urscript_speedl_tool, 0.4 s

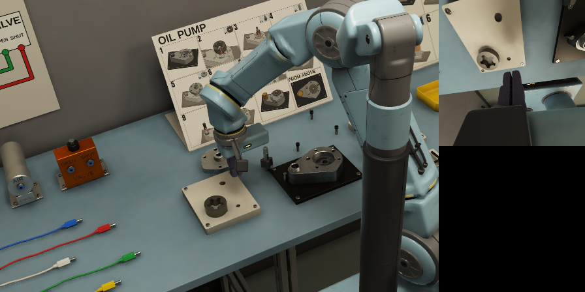R -70 861 1013, 0 100 0, 91 0 42, 1. Camera 972, -7 61 79, 99 12 0

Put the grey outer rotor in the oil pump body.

speedl(in_tool([0.000, -0.069, -0.052, 0.00, 0.00, 0.00]), a=5)
rq_move(49)
